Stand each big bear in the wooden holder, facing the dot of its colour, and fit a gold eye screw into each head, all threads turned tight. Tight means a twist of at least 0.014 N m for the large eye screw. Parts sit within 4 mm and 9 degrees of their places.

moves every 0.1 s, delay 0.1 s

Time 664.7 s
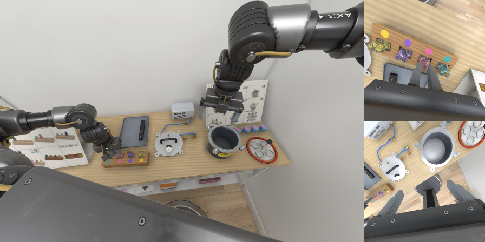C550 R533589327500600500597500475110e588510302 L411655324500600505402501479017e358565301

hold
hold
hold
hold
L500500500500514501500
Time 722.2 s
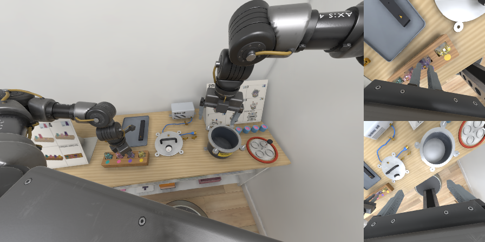C550 R533589327500600500597500475110e588510302 L427654325500600506574504432017e371563318

L500500499500442497500
L500500499500461498500
L500500500500484499500
hold
hold
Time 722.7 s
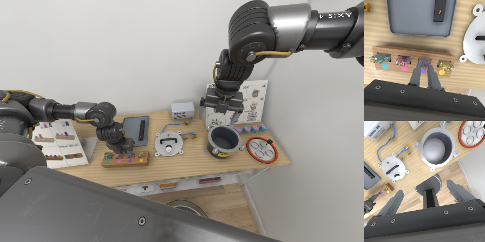C550 R533589327500600500597500475110e588510302 L427654325499600505600501495017e371564318

L501500500500501500483
hold
hold
hold
L500499500500501500500
L500500500500520501500
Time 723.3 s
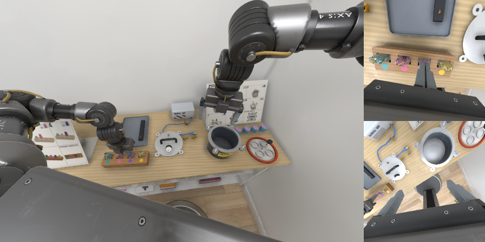C550 R533589327500600500597500475110e588510302 L427654325499600505600501494001e371564318

L500500500500543502500
L500500499500556503500e500498500
L500500499500559503500e501497501
L500500500500559503500e500498500
L500500500500559503500
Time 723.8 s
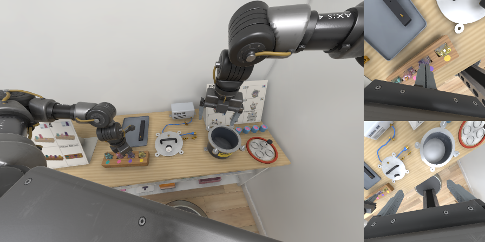C550 R533589327500600500597500475110e588510302 L427654324500600506560505420001e371563318

L500500500500558503500
L500500500500559503500
L500500500500559503500
L500500499500558503500e501498501
L500500499500559503500e501497502
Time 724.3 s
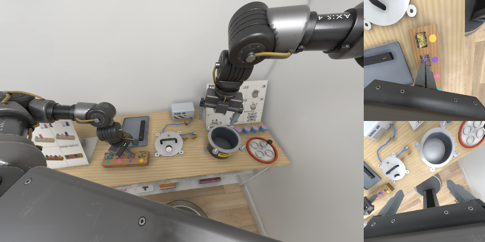C550 R533590327500600500597500475110e588510303 L427655324501600505456505410001e370564317

L500500500501560503500e501499501
L500500500500559503500e501500501
L500500500500559503500e501500500
L500500500500559503500e501500500
L500500500500559503500e501500501
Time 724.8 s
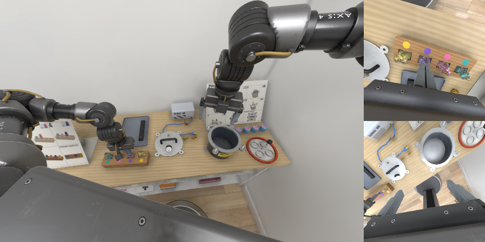C550 R533590327500600500597500475110e588510302 L427655324501600505400501500001e371564318

L500500500500559503500e501500501
L500500500500559503500e501500501
L501500500500559503500
L501500500500558503500
L500500500500559503500
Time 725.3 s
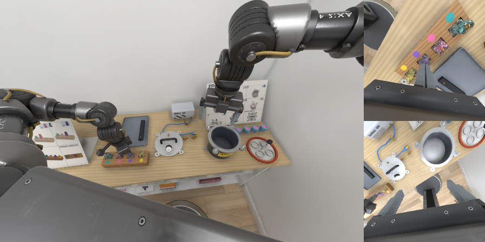C550 R533589327500600500597500475110e588510302 L427654325500600504455496589001e371563318

L500500500500559503500
L500500500500559503500e500498500
L500500500499559503500e501497501
L501500500499559503500e500498501
L500500499500557503500
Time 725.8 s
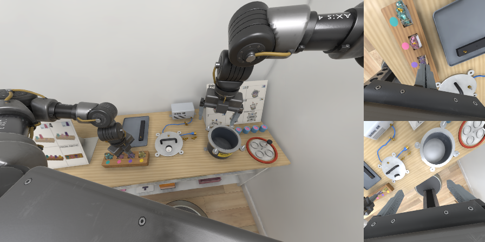C550 R533590327500600500597500475110e588510303 L427655325499600505559497580001e372564319

L500500499500540502500
L500500500500516501500
hold
hold
L500500499500499500516
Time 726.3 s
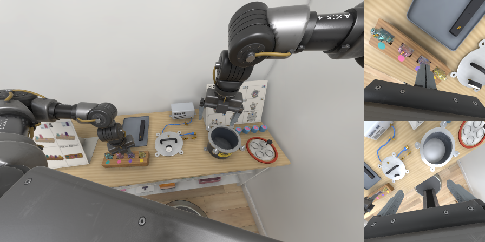C550 R533590327500600500597500475110e588510303 L427655325499600505589499545001e372564318

hold
hold
hold
L500500500500499500500
L500500500500481499500
L500500500500457497500
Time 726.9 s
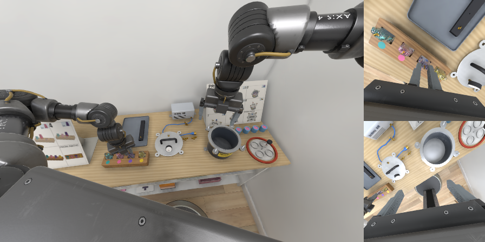C550 R533590327500600500597500475110e588510303 L427655325499600505589499545017e372564318

L500499500500444497500
L500499500500441497500e501497502
L501499500500441497500
L501499500500442497500
L501499500501441497500
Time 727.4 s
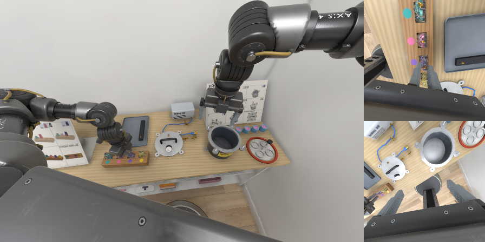C550 R533589327500600500597500475110e588510302 L427654325499600504512496599017e371563319

L500500500501441497500
L500500500500441497500e499498500
L500500500500442497500e500497500
L500500500500442497500e499499499
L500500500500441497500e499500499
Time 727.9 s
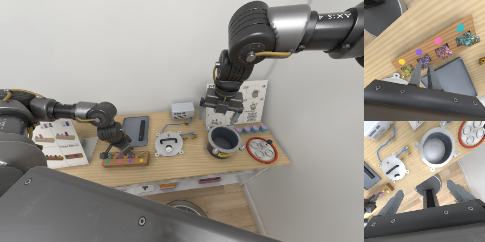C550 R533590327500600500597500475110e588510303 L427655325500600505417498556017e371564318

L500500500500440497500e499501500
L500500499500440497500
L500500499500441497500
L500499500500442497500
L500500500500442497500e501498500
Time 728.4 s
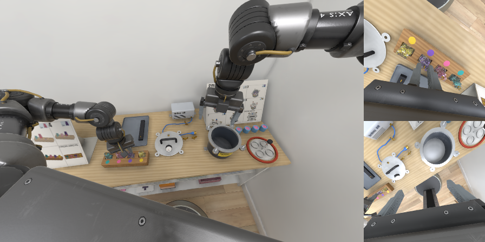C550 R533589327500600500597500475110e588509302 L427654324501600505413503450017e371563317

L500500500500441497500
L500500501500441497500
L500500500500441497500
L500499500500441497500
L500500500500441497500e502498502
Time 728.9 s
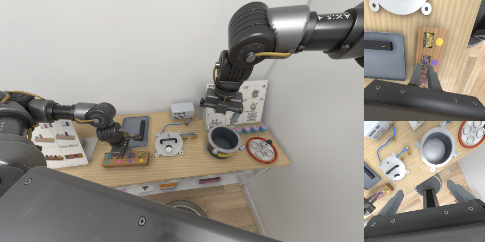C550 R533590327500600500597500475110e588510303 L427655324500600506506506400017e370564317

L500500500500441497500
L500499500500441497500
L500500499500441497500
L501500500500443497500
L501500500500461498500
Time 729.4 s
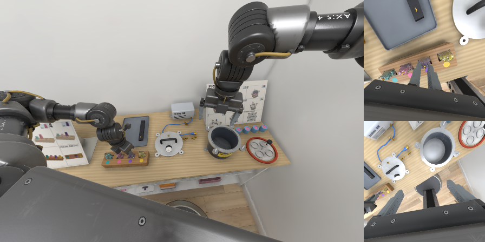C550 R533590327500600500597500475110e588510303 L427655324499600506592503460017e371564318

L500500500500484499500
hold
hold
L500499499500501500483
hold
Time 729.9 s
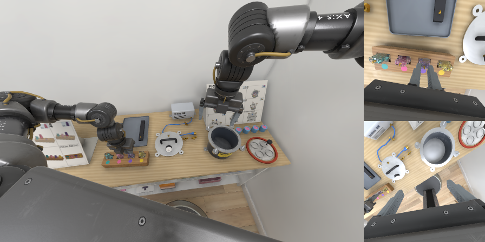C550 R533590327500600500597500475110e588510303 L427655325499600506600501495017e371565318

hold
hold
L500500500500501500500
L500500500500520501500e501497501
L500500500500543503500e501497502
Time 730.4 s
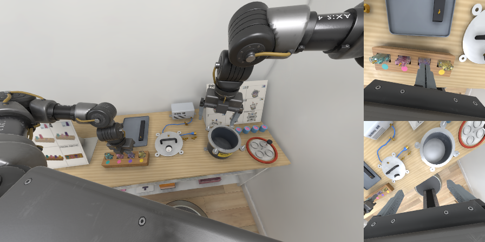C550 R533590327500600500597500475110e588510303 L427655325499600506599501490001e371565317

L500501500500555503500e501499501
L500501500500559503500
L500501500499559503500
L500501500499559503500
L500501500500559503500
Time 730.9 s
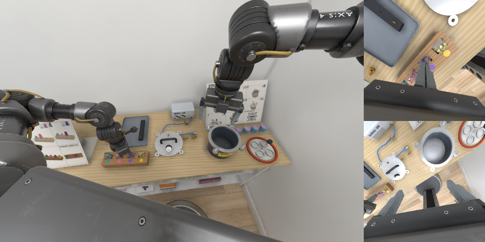C550 R533589327500600500597500475110e588510302 L427654325500600505541505409001e371563318

L500501500500559503500e501498501
L500501500500559503500e501497501
L500501500500559503500e501499501
L500501500500559503500e500501500
L500501500500559503500e500501500
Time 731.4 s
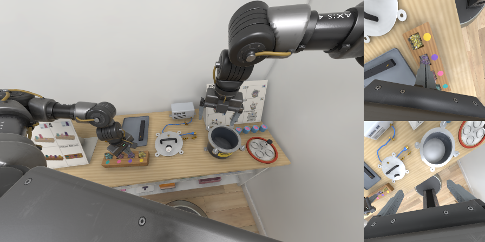C550 R533589327500600500597500475110e588510303 L427654324500600505437504422001e371563318

L500501500500559503500
L500501500500559503500
L500501500500560503500
L500501500500559503500e501499501
L501501500500559503500e501498502
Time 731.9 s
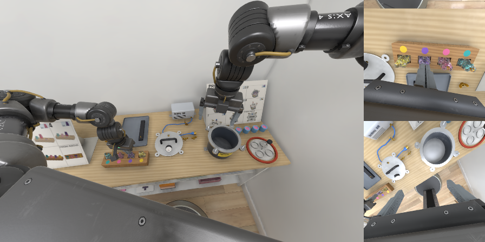C550 R533589327500600500597500475110e588510303 L426655325500600505402499522001e371564318

L501501500500559503500e501499502
L500501500500559503500
L500501500500559503500
L500501500499559503500
L500501500499559503500
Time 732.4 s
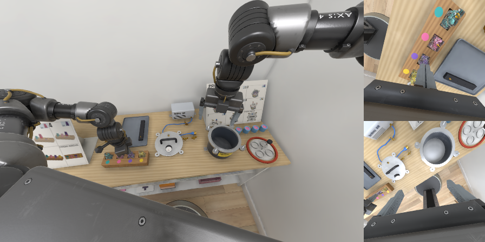C550 R533589327500600500597500475110e588510302 L427654325499600505476495597001e371563318

L501501500500559503500e500498501
L501501500500558503500e500497501
L500501500499559503500e500499500
L500501500499558503500e499501499
L500501499500540502500e499501499
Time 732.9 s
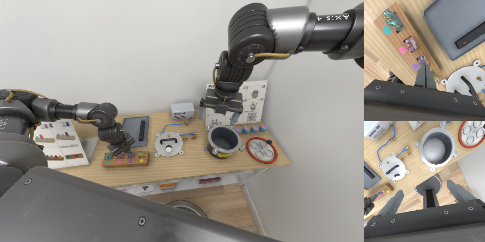C550 R533590327500600500597500475110e588510303 L427655325499600505576498565001e372564319

Le499500500
L500501500500503500500
hold
hold
L500500500500500500500
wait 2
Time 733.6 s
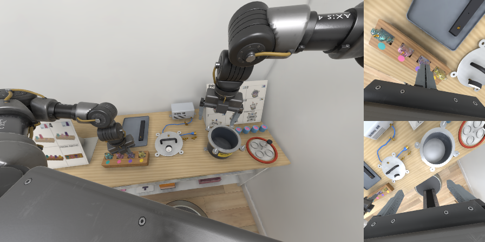C550 R533590327500600500597500475110e588510303 L427655325499600505590499544001e371563319

hold
L500500500500500500516
hold
hold
hold
L500500500500499500500
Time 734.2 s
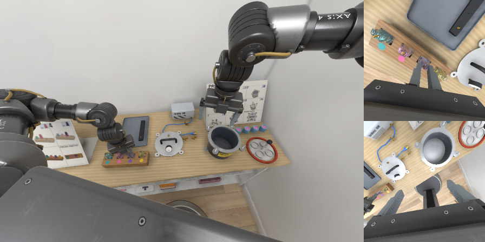C550 R533590327500600500597500475110e588510302 L427655325499600505590499544017e372563318

L500500500500483499500
L500500499500460498500
L500501499500446497500
L501501500500442497500
L500500500500441497500e500498501
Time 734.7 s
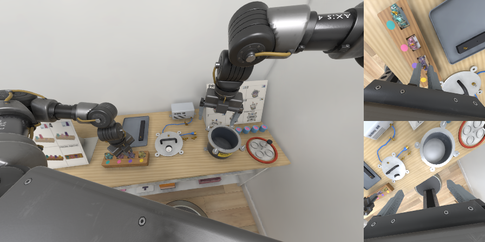C550 R533590327500600500597500475110e588510303 L427655325499600505549496587017e371564318

L501500500500441497500e500497501
L500500499501441497500e499499499
L500500499501441497500e499500499
L500500499500441497500
L500500500500441497500
